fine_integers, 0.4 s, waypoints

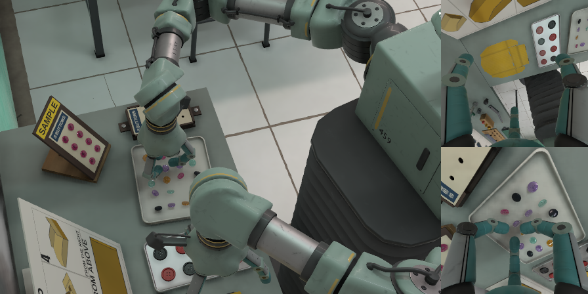R 449 -285 26, 0 0 -100, -6 100 0, 20, tips 0 -18 133, 16 9 133, -16 9 132. L 524 59 241, 0 0 -100, 0 -100 0, 142, tips 0 82 147, 71 -41 147, -71 -41 147. Base. Camera 781 456 1331, -29 -46 -84, -88 48 4
44941,-28529,2635,-947,31382,22,2037,0,-1817,13289,1584,932,13272,-1550,915,13248,52387,5944,24069,-31394,-2,28,14210,0,8199,14658,7110,-4105,14653,-7109,-4104,14653,0,0,0

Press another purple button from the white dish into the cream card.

44736,-28616,2733,-952,31386,21,1927,0,-1571,13291,1375,833,13275,-1408,826,13246,52378,5952,24074,-31398,-2,21,14210,0,8202,14656,7110,-4105,14653,-7109,-4104,14653,3,17,4
